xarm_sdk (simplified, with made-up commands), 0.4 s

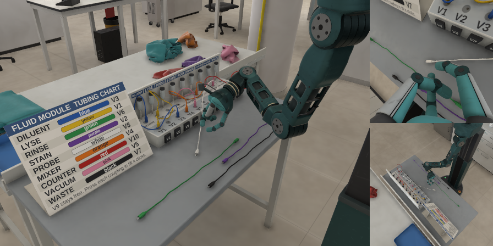R 453 30 989, 26 47 -84, 7 -88 -47, 27, tips 0 30 106, 16 9 152, -16 9 152. Base. Camera -168 782 1625, 59 -60 -54, -72 -69 0
arm.set_servo_cartesian([453.3, 30.2, 989.4, -151.1, -15.1, -3.6])
arm.set_gripper_position(158)
arm.move_thumb(0.0, 29.8, 106.1)
arm.move_index(15.5, 9.0, 152.3)
arm.move_middle(-15.9, 9.2, 152.2)
base.move(0.0, 0.0, 0.0)

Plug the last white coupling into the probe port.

arm.set_servo_cartesian([464.1, 36.2, 965.6, -141.6, -2.4, -1.8])
arm.move_thumb(0.0, 29.9, 106.0)
arm.move_index(15.4, 9.0, 152.4)
arm.move_middle(-15.4, 9.2, 151.8)
